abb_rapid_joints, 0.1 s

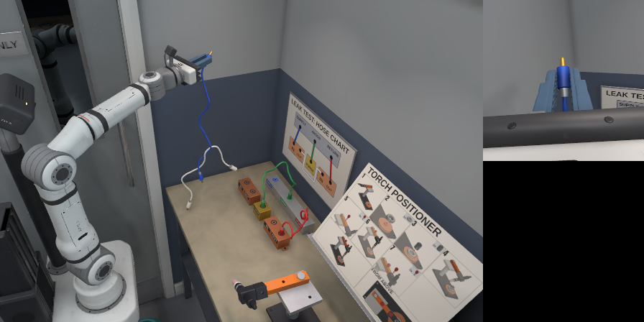R joints -40 -9 94 89 -9 92, 515 334 1466, 85 51 9, 52 -86 -4, 15. Torso joints 407. Camera 260 -825 1975, 25 74 -62, 95 -30 4
MoveAbsJ [-39.7,-8.5,93.6,89.2,-8.8,92.2], vmax, fine, tool0;
g_MoveTo 14.6;
Set_torso [407.0];

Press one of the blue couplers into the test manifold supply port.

MoveAbsJ [-45.0,-6.7,91.5,91.1,-24.1,88.7], vmax, fine, tool0;
g_MoveTo 0.0;
